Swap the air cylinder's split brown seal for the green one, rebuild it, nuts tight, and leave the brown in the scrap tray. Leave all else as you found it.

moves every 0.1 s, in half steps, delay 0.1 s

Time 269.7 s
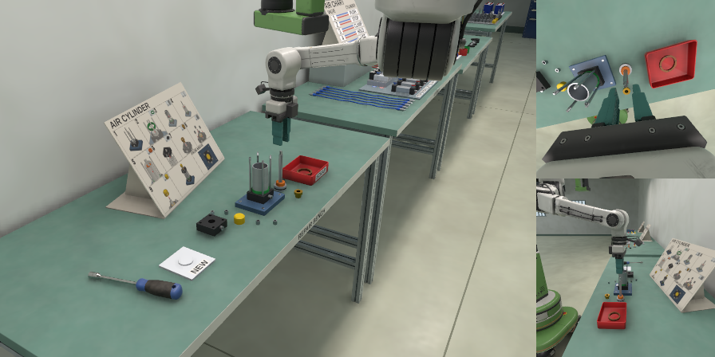C527 R505632569500600500558500582026e571554523

R500540500
R500558500
R500562500
R500554500
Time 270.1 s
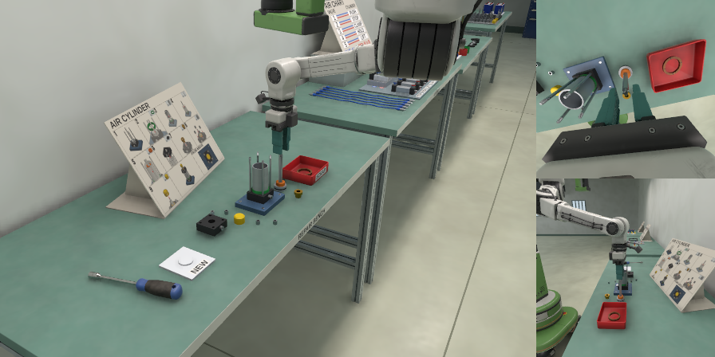C527 R505643569500600500558500582026e568559522

R499540498
R500520500
hold
hold
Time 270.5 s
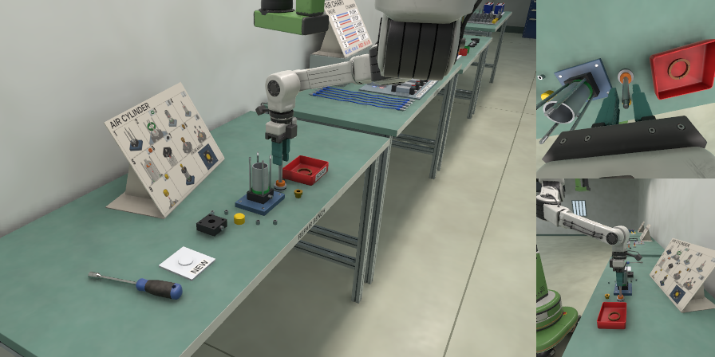C527 R505648569500600500558500582026e567562522

R500498500500500500474
hold
hold
hold
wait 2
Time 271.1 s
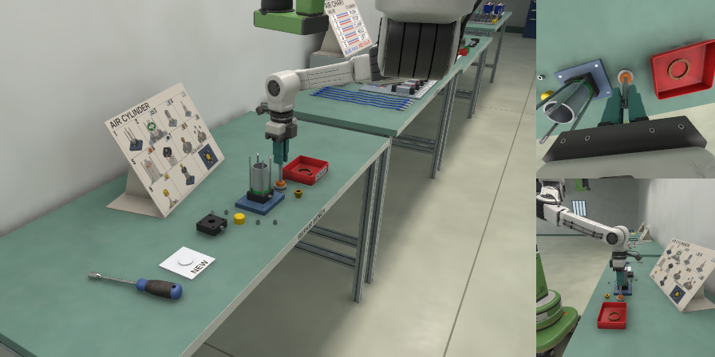C527 R504648569500600500558500582012e567562522

hold
hold
R500482500
R500460500
R500430500
